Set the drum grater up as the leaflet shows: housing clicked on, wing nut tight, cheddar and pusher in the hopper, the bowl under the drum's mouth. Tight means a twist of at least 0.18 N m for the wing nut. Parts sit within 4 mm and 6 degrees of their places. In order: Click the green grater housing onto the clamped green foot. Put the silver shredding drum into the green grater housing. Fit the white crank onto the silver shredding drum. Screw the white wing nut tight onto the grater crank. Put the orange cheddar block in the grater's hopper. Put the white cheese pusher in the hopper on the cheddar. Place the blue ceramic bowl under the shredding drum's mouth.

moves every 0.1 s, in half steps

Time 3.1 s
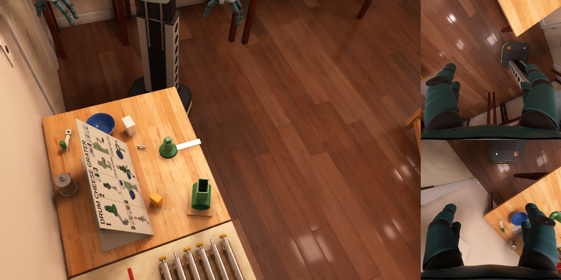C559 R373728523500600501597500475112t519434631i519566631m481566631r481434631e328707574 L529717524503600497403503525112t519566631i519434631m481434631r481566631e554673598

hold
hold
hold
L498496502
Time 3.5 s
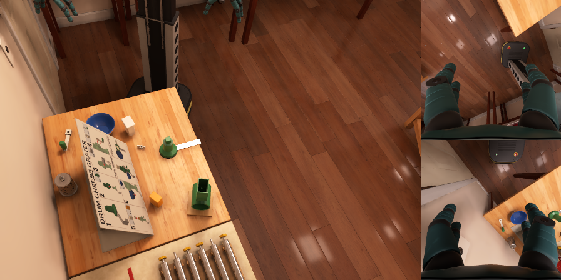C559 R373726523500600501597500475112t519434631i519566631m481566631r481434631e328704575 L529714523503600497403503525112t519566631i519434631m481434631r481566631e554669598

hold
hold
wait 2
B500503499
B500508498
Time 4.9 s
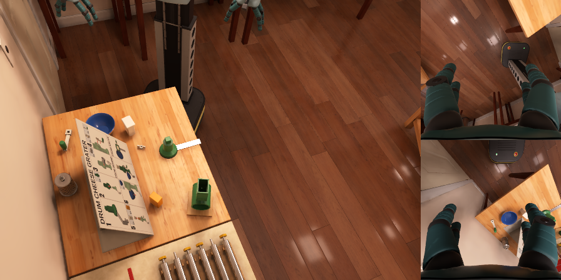C559 R395726519501600501596500471112t519434631i519566631m481566631r481434631e350704573 L551714514503600497404504529112t519566631i519434631m481434631r481566631e577669588

R505498503 B500554489
B499557488
B499560487
B499563487
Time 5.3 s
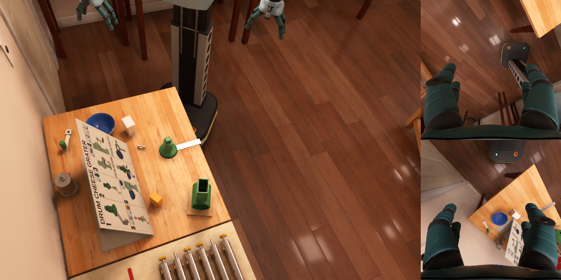C559 R415726515500600501595500468112t519434631i519566631m481566631r481434631e371704571 L571714505503600497405504532112t519566631i519434631m481434631r481566631e598669578

B499565487
B499567487
B499569486
B499570485
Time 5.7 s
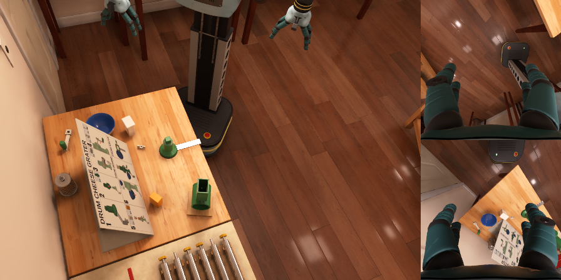C559 R439726510500600501593500464112t519434631i519566631m481566631r481434631e396704567 L594714493502600497407504536112t519566631i519434631m481434631r481566631e623669566

B499570485
B499569486
B499568486
B499567486
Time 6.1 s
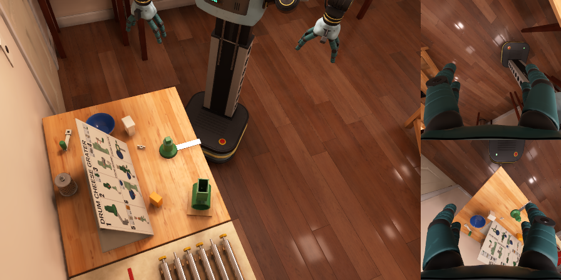C559 R462726503500600501592500460112t519434631i519566631m481566631r481434631e422704562 L616714480502600497408503540112t519566631i519434631m481434631r481566631e649669551

B499566486
B499564487
B499562487
B500559488
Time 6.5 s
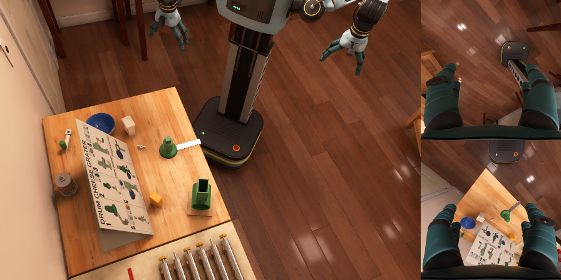C559 R481726497500600501590500457112t519434631i519566631m481566631r481434631e446704557 L634714469502600497410503543112t519566631i519434631m481434631r481566631e672669537

B500555489
B499551490
B499547490
B499543491
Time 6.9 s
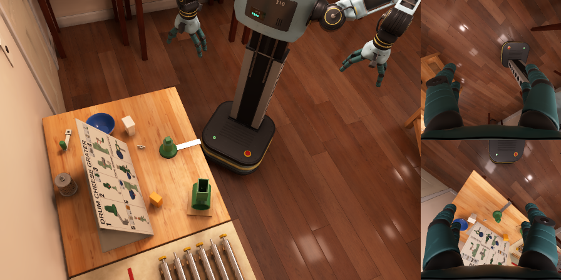C559 R500726490500600501589500454112t519434631i519566631m481566631r481434631e465704552 L652714457502600496411503546112t519566631i519434631m481434631r481566631e691669525

B499538492
B499532493
B500527494
B500522496
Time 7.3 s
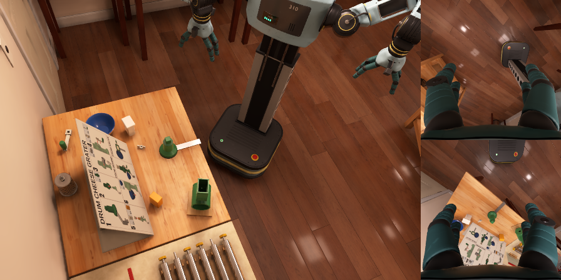C559 R510726486500600501588500453112t519434631i519566631m481566631r481434631e477704548 L662714450502600496412503547112t519566631i519434631m481434631r481566631e702669517

B499516497
B499510498
hold
hold
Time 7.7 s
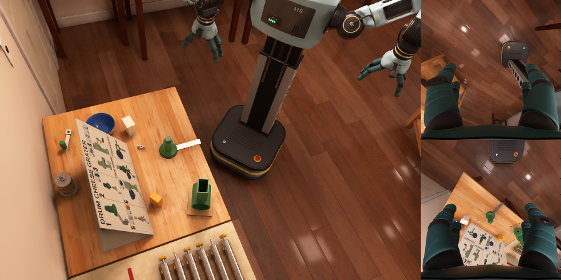C559 R513726485500600501588500452112t519434631i519566631m481566631r481434631e482704547 L665714448502600496412503548112t519566631i519434631m481434631r481566631e706669514

hold
hold
hold
hold
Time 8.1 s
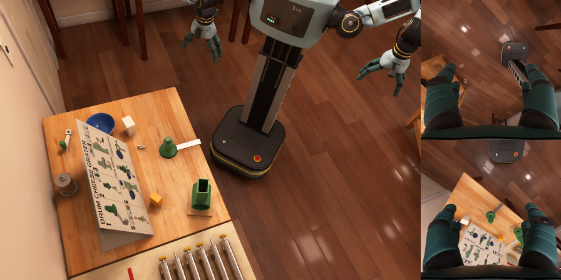C559 R513726486500600501588500452112t519434631i519566631m481566631r481434631e481704547 L664714448502600496412503548112t519566631i519434631m481434631r481566631e706669514

hold
hold
hold
hold
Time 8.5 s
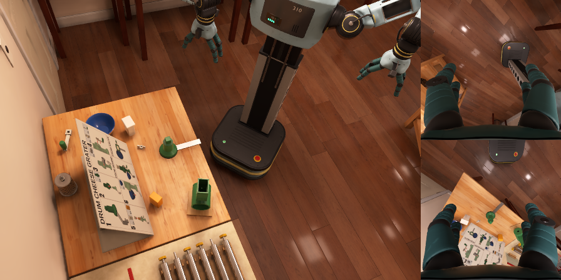C559 R513726486500600501588500452112t519434631i519566631m481566631r481434631e481704547 L664714448502600496412503548112t519566631i519434631m481434631r481566631e706669514

hold
hold
hold
B501500500
B505500499
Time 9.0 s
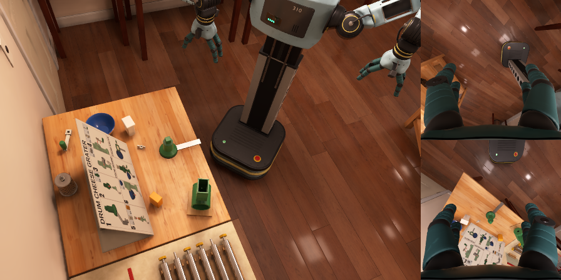C559 R513726485500600501588500452112t519434631i519566631m481566631r481434631e481704547 L664714448502600496412503548112t519566631i519434631m481434631r481566631e706669514

B511500498
B518501496
B525501495
B532501493
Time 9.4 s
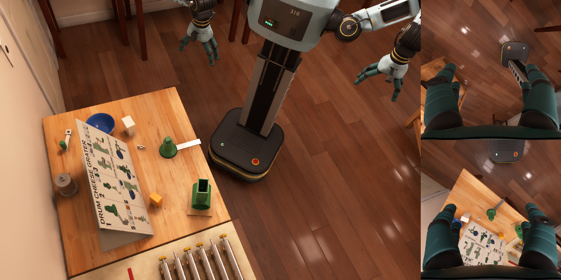C559 R509725480500600500587500451112t519434631i519566631m481566631r481434631e478704542 L659714441502600496413503549112t519566631i519434631m481434631r481566631e703669507

B537501493
B542501491
B547501491
B551501489
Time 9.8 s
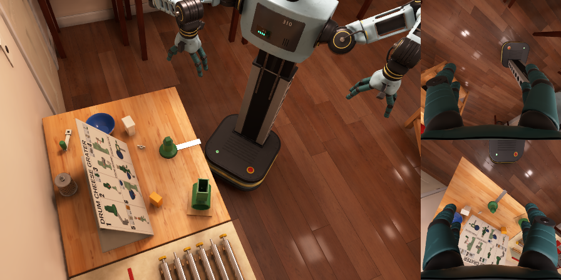C559 R498726466500600500586500449112t519434631i519566631m481566631r481434631e470704530 L648714423502600496414503551112t519566631i519434631m481434631r481566631e694669490

B555501489
B558501488
B561501488
B562502487
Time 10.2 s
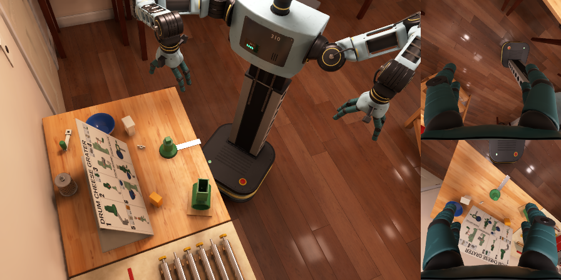C559 R484726448500600501584500446112t519434631i519566631m481566631r481434631e459704514 L632714400502600496416503554112t519566631i519434631m481434631r481566631e681669466

B563502487
B564501487
B563501488
B562501488
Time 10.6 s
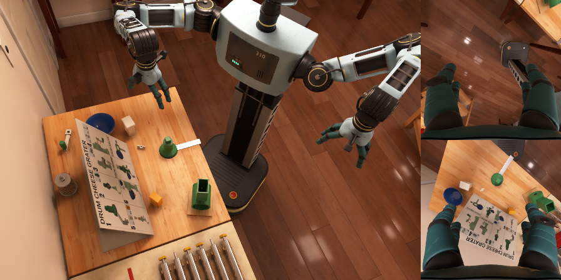C559 R468726429500600501582500443112t519434631i519566631m481566631r481434631e445704496 L614714376502600496418503557112t519566631i519434631m481434631r481566631e665669440

B560502488
B558501488
B554501489
B550501490
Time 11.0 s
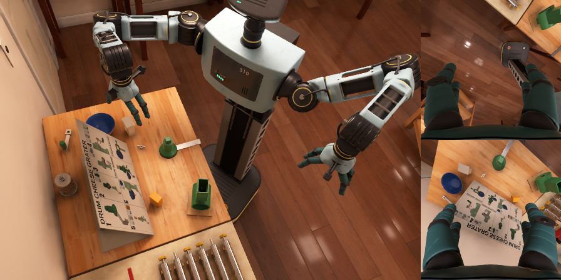C559 R453726413501600501580500440112t519434631i519566631m481566631r481434631e432703480 L597714355501600496420503560112t519566631i519434631m481434631r481566631e650669417

B545501490
B541501491
B535501493
B529501494
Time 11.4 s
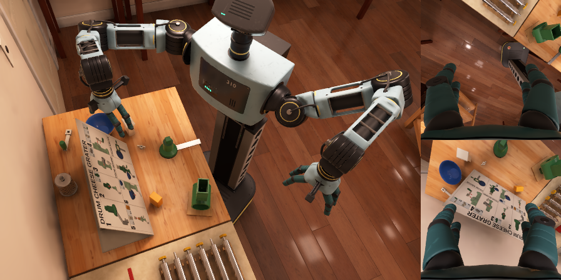C559 R442726403501600501579500438112t519434631i519566631m481566631r481434631e422703470 L585714341501600496421503562112t519566631i519434631m481434631r481566631e639669401

B523501495
B517501497
B510500498
hold
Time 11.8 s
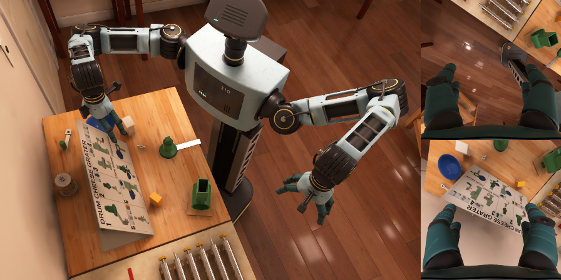C559 R438726399501600501578500438112t519434631i519566631m481566631r481434631e418703465 L580714336501600496422503562112t519566631i519434631m481434631r481566631e634669394

hold
hold
hold
hold
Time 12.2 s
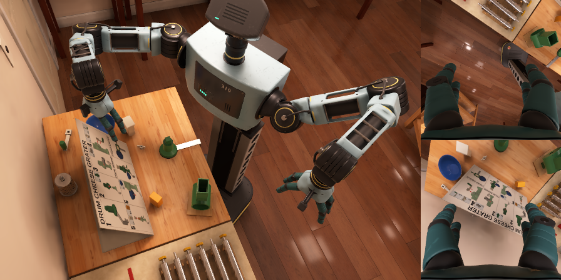C559 R438726399500600500578500438112t519434631i519566631m481566631r481434631e418703465 L581714337501600496422503562112t519566631i519434631m481434631r481566631e634669394

L485508509503498508500t500498500i500503500m500503500r500497500e510518490
L471518522508494519500t500488500i500512500m500512500r500488500e522538486
L446536540517488536500t500488500i500512500m500512500r500488500
L422554553526484550500t500489500i500511500m500511500r500489500
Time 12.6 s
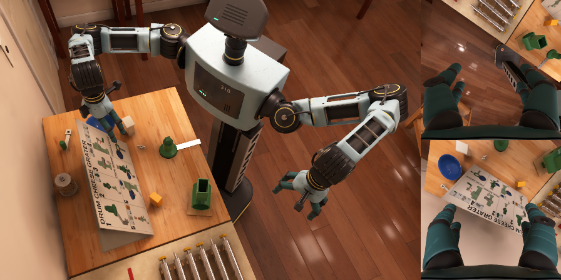C559 R438726399501600501578500438112t519434631i519566631m481566631r481434631e418704465 L576717339491600501420492559095t519555631i519444631m481444631r481556631e636673393

L400570553538482560500t500489500i500511500m500511500r500489500
L382580544547482567500t500489500i500511500m500511500r500489500
L372586524554482563500t500496500i500502500m500502500r500498500
L369592506558482552500t500494500i500510500m500510500r500490500
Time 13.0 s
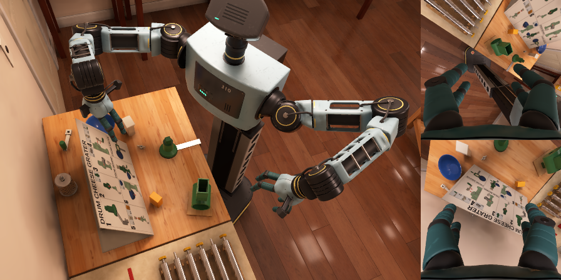C559 R438726399501600500578500438112t519434631i519566631m481566631r481434631e418704465 L558729345459589521424454546077t519546631i519453631m481453631r481547631e639681387

L367598496558482530500t500497500i500504500m500504500r500496500
L369604496554484506500
L376606511545484481500t500496500i500505500m500505500r500495500
L383606528533484459500t500487499i500518498m500518498r500482498
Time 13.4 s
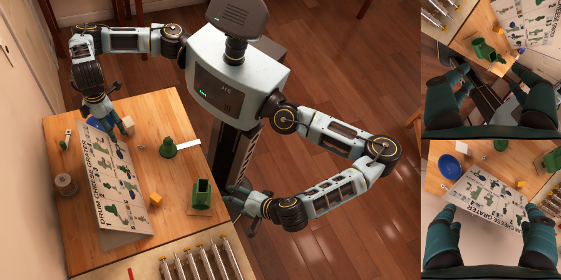C559 R438726399500600501578500438112t519434631i519566631m481566631r481434631e418704465 L539744345455579542422442525066t519541631i519459631m481459631r481541631e633695364

L393602548520480441500t500496500i500506500m500506500r500494500
L401600561507476429500t500503500i500497500m500497500r500503500e361696398
L408596572498474421500
L413592577489476421500
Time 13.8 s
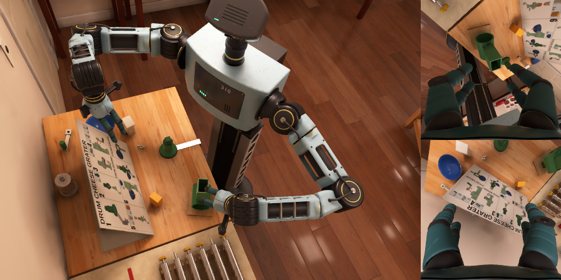C559 R438726399500600501578500438112t519434631i519566631m481566631r481434631e418703465 L525761353481587545405473512064t519541631i519460631m481460631r481540631e616724347

L426576571487480429500
L443558557486486446500
L466534537490490465500
L486518521
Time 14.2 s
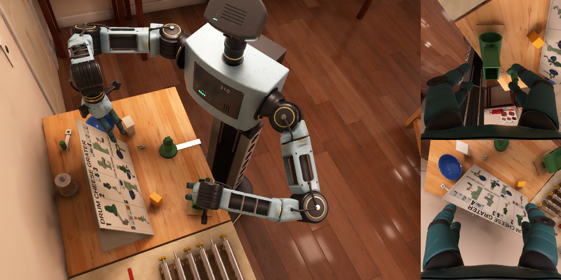C559 R438726399501600501578500438112t519434631i519566631m481566631r481434631e418703465 L517770361504592539400502505067t519542631i519459631m481459631r481541631e594736341

hold
hold
hold
hold
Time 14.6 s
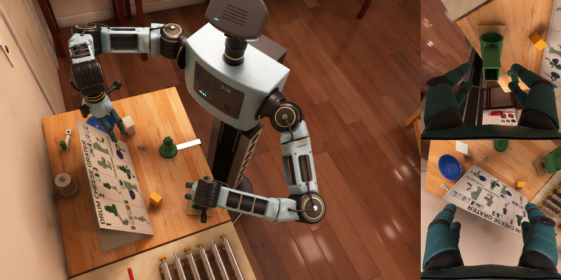C559 R438726399500600501578500438112t519434631i519566631m481566631r481434631e418704465 L517771362505592538400503505067t519542631i519459631m481459631r481541631e592737341

hold
hold
L501498504
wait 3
L502508510
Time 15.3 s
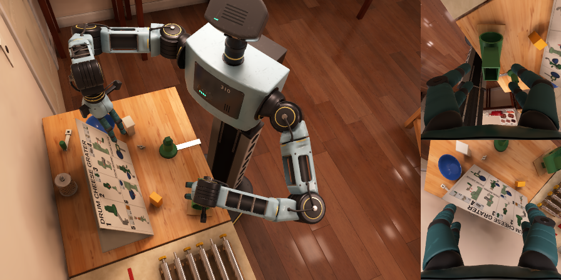C559 R438726399501600501578500438112t519434631i519566631m481566631r481434631e418704465 L517771362505592538400503505067t519542631i519459631m481459631r481541631e592737341

L503520518
L503542530
L503558538
L503568540
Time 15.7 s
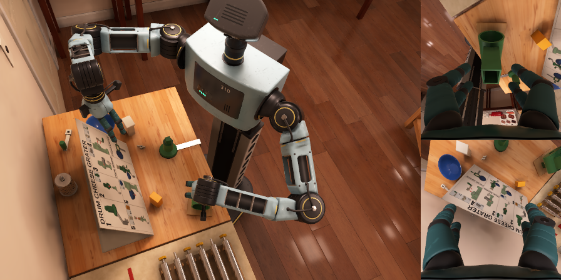C559 R438726399501600501578500438112t519434631i519566631m481566631r481434631e418704465 L517774364505592538400503505067t519542631i519459631m481459631r481541631e593739342

L503568538
L502556530
L502540522
hold
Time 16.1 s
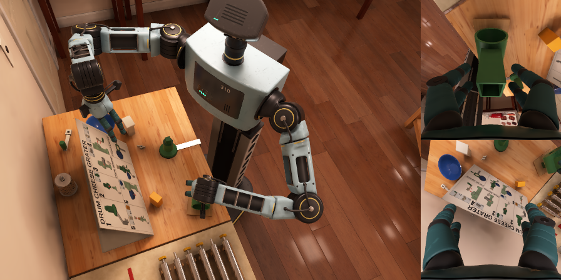C559 R438726399501600501578500438112t519434631i519566631m481566631r481434631e418704465 L517785370505592538400503505067t519542631i519459631m481459631r481541631e594742344

hold
L501502504500500500500
L502500502
hold
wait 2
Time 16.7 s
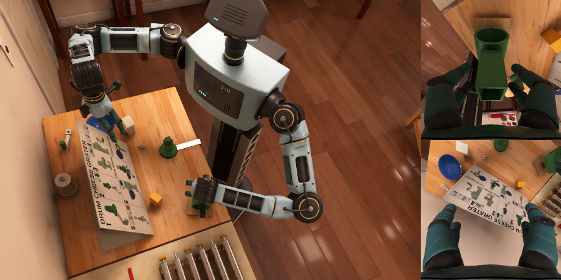C559 R438726399501600501578500438112t519434631i519566631m481566631r481434631e418704465 L517786371505592538400503505067t519542631i519459631m481459631r481541631e594743344

L500500502t500495500i500505500m500505500r500495500
Lt500489500i500511500m500511500r500489500
Lt500488500i500511500m500511500r500489500
Lt500488500i500512500m500512500r500488500
Lt500488500i500512500m500512500r500488500
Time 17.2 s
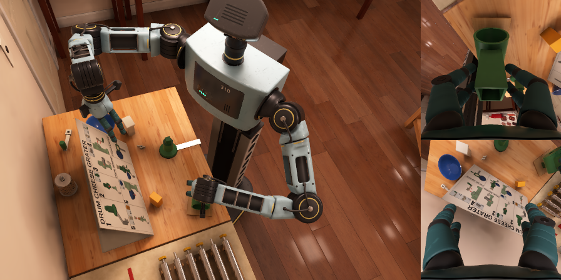C559 R438726399501600501578500438112t519434631i519566631m481566631r481434631e418704465 L517786371505592538400503505045t519530631i519469632m481469632r481531632e594743344

Lt500497499i500505499m500505499r500495499
Lt500490497i500516496m500516496r500484496
L502498502t500482494i500527490m500527490r500474490
L502490502t500477491i500534485m500534485r500466485
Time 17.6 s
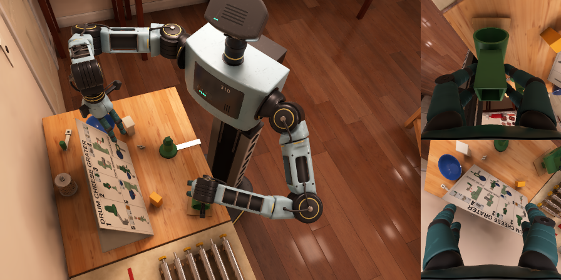C559 R438726399501600501578500438112t519434631i519566631m481566631r481434631e418704465 L517786371505592538400503505034t519525631i519474631m481474631r481525631e594743344

L502478502
L500458502r500468486
L500442500t500479492
L500438500
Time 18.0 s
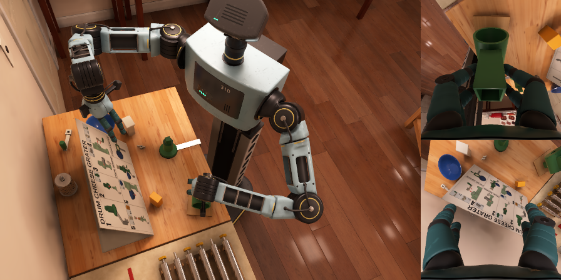C559 R438726399501600501578500438112t519434631i519566631m481566631r481434631e418704465 L517782371505592538400503505033t519524630i519474631m481475631r481524631e593741344

L502444502
L502460502
hold
hold
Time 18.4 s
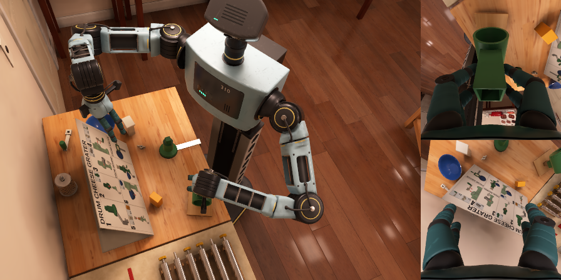C559 R438726399501600501578500438112t519434631i519566631m481566631r481434631e418704465 L517775371505592538400503505033t519524630i519474631m481475631r481524631e592739342

hold
hold
hold
L491494518500498500500
L480488536500494500500
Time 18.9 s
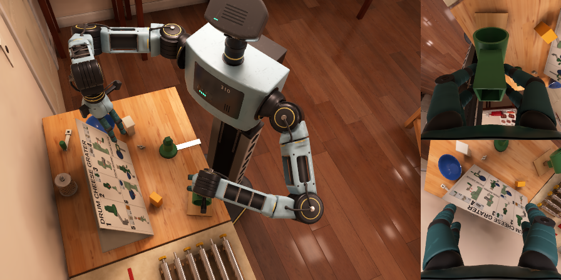C559 R438726399501600501578500438112t519434631i519566631m481566631r481434631e418704465 L517774371505592538400503505033t519524630i519474631m481475631r481524631e592739342

L462480568500488500500
L444470596500482500500
L429464621500478500500
L421458635500474500500
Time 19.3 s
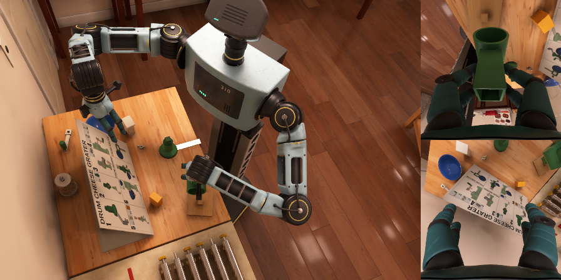C559 R438726399500600501578500438112t519434631i519566631m481566631r481434631e418704465 L510771382502592538400504497033t519524630i519474631m481475631r481524631e582743342

L417456644500474500500
L415456646500472500500
L414456648502472502500
L414456648502472502500
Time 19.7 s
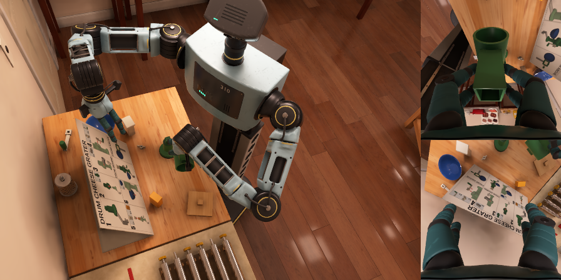C559 R438726399501600501578500438112t519434631i519566631m481566631r481434631e418703465 L497765404498593538402505483033t519524630i519474631m481475631r481524631e560745347

L419458643502472502500e360494569
L425466632502474502500
L440482607502480502500
L458500579502486502500
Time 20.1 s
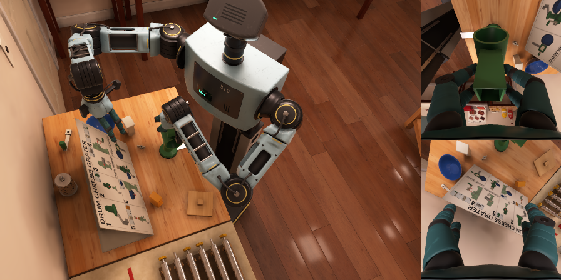C559 R438726399501600501578500438112t519434631i519566631m481566631r481434631e418703465 L486760422493592538404505471033t519524630i519474631m481475631r481524631e540744357

L476512547502490502500
L490516522
L499512506
L502508502
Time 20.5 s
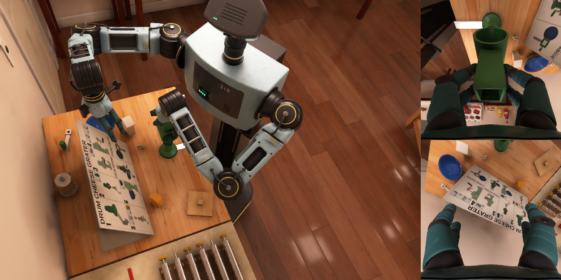C559 R438726399501600501578500438112t519434631i519566631m481566631r481434631e418703465 L482762430491592538406505466033t519524630i519474631m481475631r481524631e536744360

hold
L502500502
L502498502500500502500
hold
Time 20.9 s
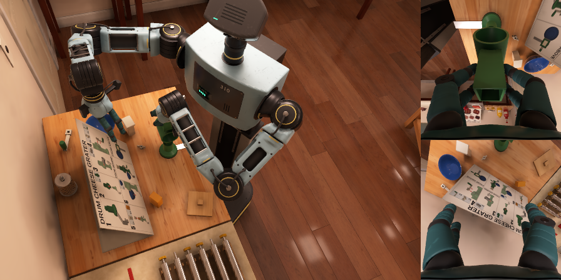C559 R438726399501600500578500438112t519434631i519566631m481566631r481434631e418703465 L482762430491592538406505466033t519524630i519474631m481475631r481524631e537744360

L504498499
hold
L504502501
L505504503
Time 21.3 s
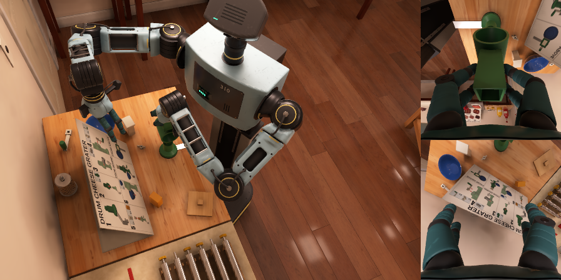C559 R438726399501600500578500438112t519434631i519566631m481566631r481434631e418703465 L482762430490592538406504466033t519524630i519474631m481475631r481524631e537744360

L507508503
L506508501502502500500
hold
hold
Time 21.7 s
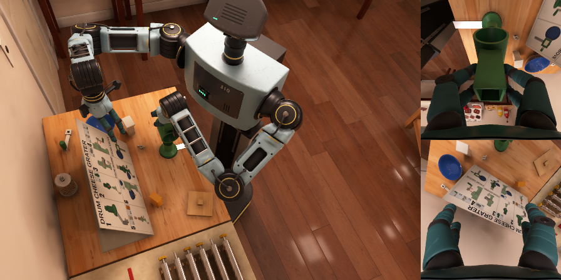C559 R438726399501600500578500438112t519434631i519566631m481566631r481434631e418703465 L482763430490592539406504467033t519524630i519474631m481475631r481524631e537745360

L504500501500500500500
hold
hold
hold
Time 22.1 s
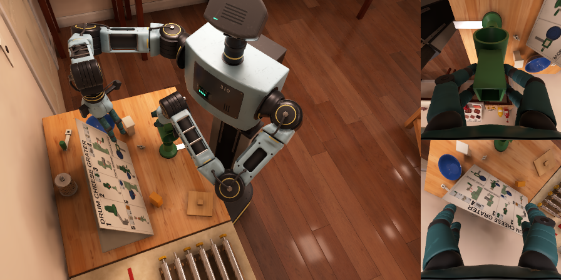C559 R438726399501600500578500438112t519434631i519566631m481566631r481434631e418703465 L482764430491592539406505467033t519524630i519474631m481475631r481524631e537745360

hold
Lt500480493i500534484
L504498497
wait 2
L506498499
hold
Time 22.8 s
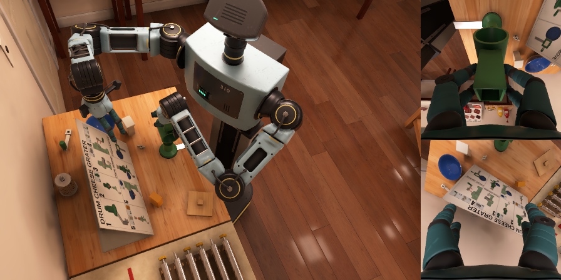C559 R438726399501600500578500438112t519434631i519566631m481566631r481434631e418703465 L482764430491592539406505467033t519524630i519474631m481475631r481524631e538745360

hold
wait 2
L500500502
L501500504
hold
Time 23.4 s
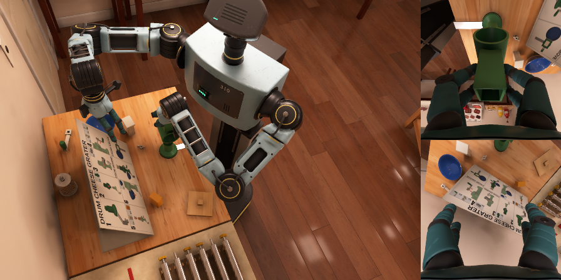C559 R438726399501600500578500438112t519434631i519566631m481566631r481434631e418703465 L482764430491592539406505467033t519524630i519474631m481475631r481524631e538745360

hold
L502498502
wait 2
L502504500
L502512500498498502500
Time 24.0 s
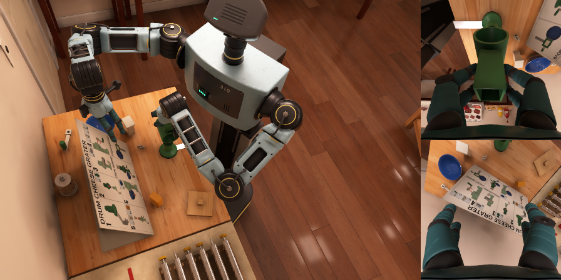C559 R438726399501600500578500438112t519434631i519566631m481566631r481434631e418703465 L482764430491592539406505467033t519524630i519474631m481475631r481524631e537745360

L504522499
L504532499
L504534499
L504532499
